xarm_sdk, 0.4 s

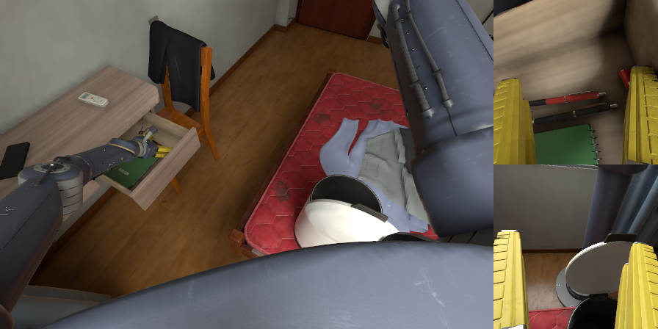R 183 -491 439, -60 76 -23, 79 62 -1, 110. L 806 181 40, 57 -49 -67, -76 -62 -19, 110. Camera 88 -18 848, 53 -14 -84, -26 -97 0
right.set_servo_cartesian([182.7, -490.6, 439.5, -178.6, -76.5, 126.8])
right.set_gripper_position(849)
left.set_servo_cartesian([806.3, 180.5, 40.1, -163.8, -46.1, -62.5])
left.set_gripper_position(847)

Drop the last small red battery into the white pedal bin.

right.set_servo_cartesian([182.8, -490.5, 439.5, -178.6, -76.5, 126.8])
left.set_servo_cartesian([794.5, 192.0, 39.0, -163.1, -46.9, -65.4])
left.set_gripper_position(848)
